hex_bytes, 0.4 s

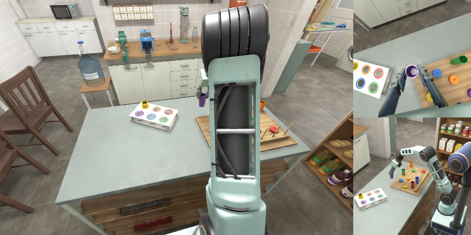R 145 460 697, -6 90 43, 99 0 14, 37. Base. Camera 643, 0 67 74, 100 0 0

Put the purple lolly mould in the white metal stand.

8783508618A87F96D5CBE800800800
